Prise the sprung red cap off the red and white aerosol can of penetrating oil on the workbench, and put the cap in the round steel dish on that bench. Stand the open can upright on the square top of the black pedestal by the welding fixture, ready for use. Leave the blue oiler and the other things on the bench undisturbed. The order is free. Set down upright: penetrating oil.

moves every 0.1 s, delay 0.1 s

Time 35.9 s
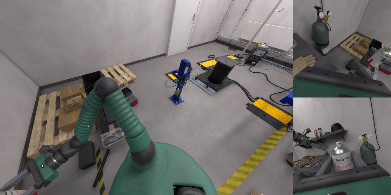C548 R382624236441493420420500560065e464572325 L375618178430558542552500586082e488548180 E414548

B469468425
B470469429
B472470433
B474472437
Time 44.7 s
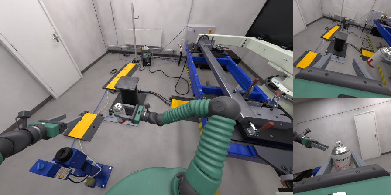C545 R458625346403493521521500598065e572573307 L402619328510558581599500488082e450549226 E480545

hold
hold
hold
hold
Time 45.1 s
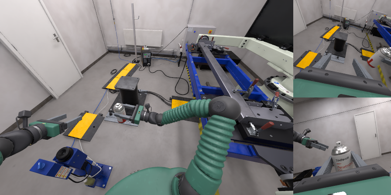C545 R458625347403493522522500598065e573573308 L402619328510558581599500488082e450549226 E480545

hold
hold
B502499500
B507497501
B513494502
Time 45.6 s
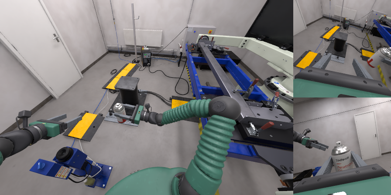C545 R458625347403493522522500598065e573573309 L402619329510557581599500488082e450549228 E480545

B519492503
B524490504
B530487505
B535484506
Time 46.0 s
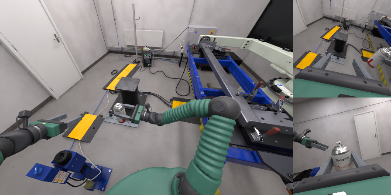C545 R458625347403493522522500598065e574574311 L402619329510557581599500488082e451549229 E480545

B540483507
B544481507
B549479508
B553477509
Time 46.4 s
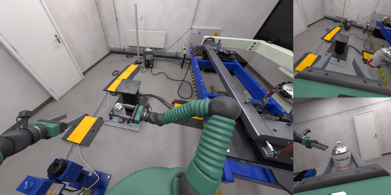C545 R458625347403493522522500598065e573573308 L402619329510557581599500488082e450549227 E480545

B556476509
B558475509
B561474510
B563473510
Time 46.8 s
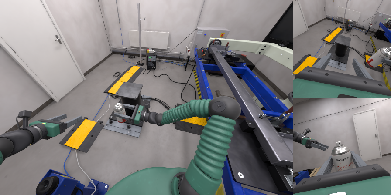C545 R458625347403493522522500598065e573573308 L402619329510557581599500488082e450549227 E480545

B565472510
B566472511
B566472511
B566471511
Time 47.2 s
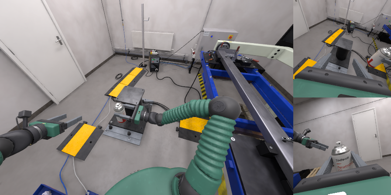C545 R458625347403493522522500598065e573573312 L402619329510557581599500488082e450549230 E480545

B566472511
B564473510
B562473510
B560474510
